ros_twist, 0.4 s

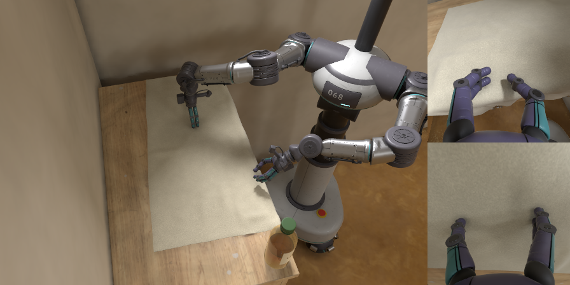R 325 -410 891, 0 0 -100, 66 75 0, 83, tips 0 -50 96, 8 49 97, -8 50 97. L 435 -110 909, 55 -61 -57, -82 -54 -21, 20, tips 0 17 96, 8 -15 97, -8 -15 97. Camera 1003 78 1790, -54 -32 -78, -51 86 0

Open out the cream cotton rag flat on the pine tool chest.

right_twist: {linear: {x: 0.001, y: 0.000, z: 0.000}, angular: {x: 0.00, y: 0.00, z: 0.00}}
right_gripper: {position: 0.083}
right_thumb: {thumb_x: 0.000, thumb_y: 0.003, thumb_z: 0.002}
right_index: {index_x: 0.000, index_y: 0.000, index_z: 0.000}
right_middle: {middle_x: 0.000, middle_y: 0.000, middle_z: 0.000}
left_twist: {linear: {x: -0.011, y: -0.003, z: -0.044}, angular: {x: 0.00, y: 0.02, z: -0.01}}
left_gripper: {position: 0.020}
left_thumb: {thumb_x: 0.000, thumb_y: 0.000, thumb_z: 0.000}
left_index: {index_x: 0.000, index_y: 0.000, index_z: 0.000}
left_middle: {middle_x: 0.000, middle_y: 0.000, middle_z: 0.000}
